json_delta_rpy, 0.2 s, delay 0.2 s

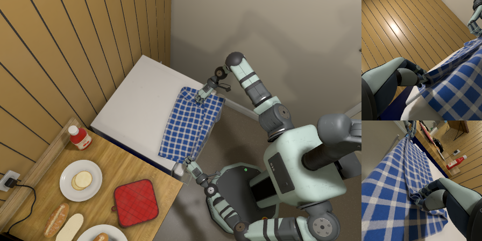R 233 -539 24, 14 7 -99, 91 39 15, 2, tips 12 34 104, 18 48 105, 4 48 105, -11 47 102. L 409 -236 28, 19 -76 -62, -39 52 -76, 0, tips 12 -40 104, 21 -44 106, 4 -37 104, -11 -38 102. Camera 609 90 1417, -15 -36 -92, -96 28 5

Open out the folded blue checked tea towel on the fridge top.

{"right": {"position": {"x": -4.6, "y": -7.7, "z": -1.0}, "rotation": {"roll": -0.9, "pitch": 2.5, "yaw": -0.2}, "grip": 0.19, "thumb": {"thumb_x": -0.2, "thumb_y": -0.4, "thumb_z": -0.4}, "index": {"index_x": -0.2, "index_y": 0.8, "index_z": -0.1}, "middle": {"middle_x": -0.3, "middle_y": 1.0, "middle_z": 0.0}, "ring": {"ring_x": 0.1, "ring_y": 2.2, "ring_z": -0.1}}, "left": {"grip": 0.01}}
